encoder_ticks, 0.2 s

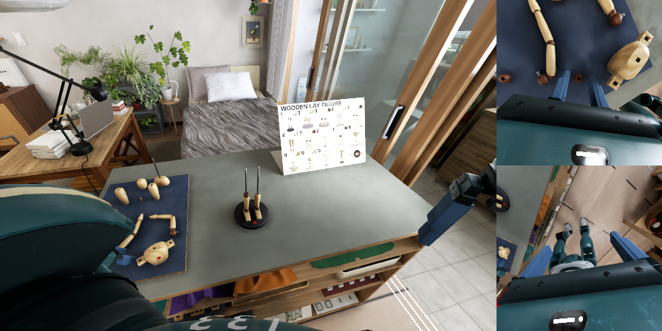R joints 95 37 -60 121 -68 115 -90, 326 -133 363, 0 0 -100, 0 -100 0, 110. L joints 70 129 -128 128 -132 17 20, 153 473 37, 42 1 -91, 1 -100 -1, 35. Torso joints 490. Base. Head 31 38. Camera 103 45 570, 67 41 -62, 52 -86 0
3127,2469,1360,3423,1269,3357,1020,110,2850,3520,591,3509,543,2245,2278,35,490,0,0,2048,2403,2485

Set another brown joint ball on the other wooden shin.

3127,2470,1360,3423,1269,3357,1021,110,2891,3508,559,3495,523,2259,2289,35,490,0,0,2048,2403,2485
